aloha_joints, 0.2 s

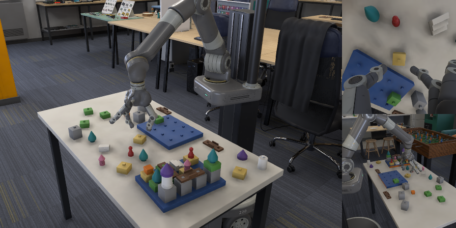R joints -34 30 -12 100 -8 59 44, 560 231 81, -1 0 -100, 75 -66 0, 60, tips 0 -43 176, 30 123 159, 0 40 178, -30 125 157. Torso joints 630. Base. Camera 854 1399 684, -32 -85 -42, -94 35 0
[-0.600, 0.531, -0.214, 1.751, -0.137, 1.032, 0.775, 0.40, 0.000, -0.043, 0.176, 0.030, 0.123, 0.159, 0.000, 0.040, 0.178, -0.030, 0.125, 0.157, 0.630, 0.000, 0.000, 0.000]

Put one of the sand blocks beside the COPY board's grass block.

[-0.601, 0.557, -0.211, 1.748, -0.123, 0.999, 0.791, 0.40, 0.000, -0.043, 0.176, 0.030, 0.125, 0.157, 0.000, 0.040, 0.178, -0.030, 0.125, 0.157, 0.630, 0.000, 0.000, 0.000]
